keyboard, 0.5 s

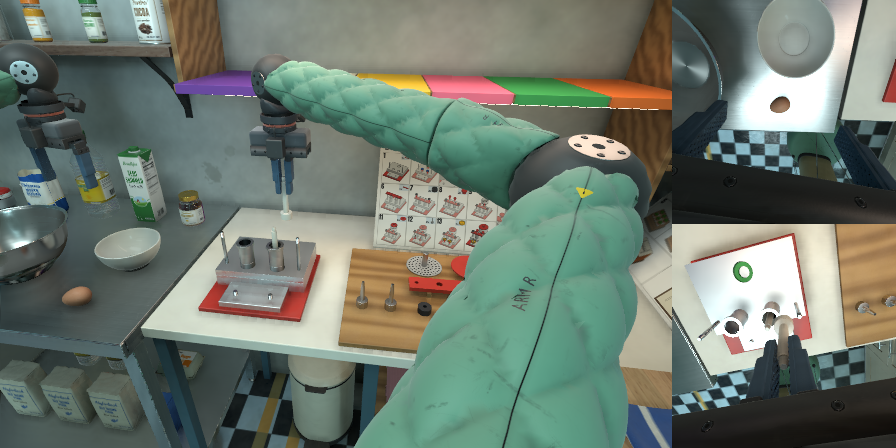R -106 293 680, 1 100 0, 99 -1 -14, 11. L -555 280 689, 0 100 0, 95 0 -32, 110. Base. Camera 551, 0 49 87, 100 -1 0

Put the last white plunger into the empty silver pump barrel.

R> a84 f23 w4 x4
